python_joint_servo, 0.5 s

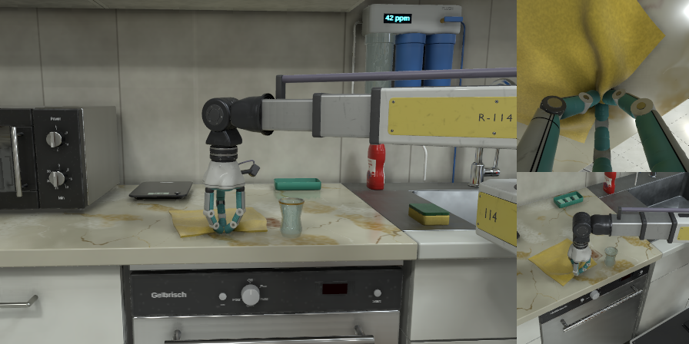R joints 31 86 90 -3 -88 -131, 583 -345 916, 1 -4 -100, -18 98 -4, 4, tips 0 -12 145, 8 3 147, -8 3 147. Torso joints 685. Camera 560 598 1192, -6 -99 -16, -100 6 0
arm.servo_j([0.535, 0.086, 0.090, -0.046, -1.530, -2.284])
arm.gripper.move(0.004)
arm.move_thumb(0.000, -0.012, 0.145)
arm.move_index(0.008, 0.003, 0.147)
arm.move_middle(-0.008, 0.003, 0.147)
torso.move(0.685)

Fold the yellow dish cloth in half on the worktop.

arm.servo_j([0.437, 0.063, 0.067, -0.359, -1.324, -2.143])
arm.gripper.move(0.038)
arm.move_thumb(0.000, 0.015, 0.126)
arm.move_index(-0.030, -0.017, 0.111)
arm.move_middle(0.029, -0.016, 0.113)
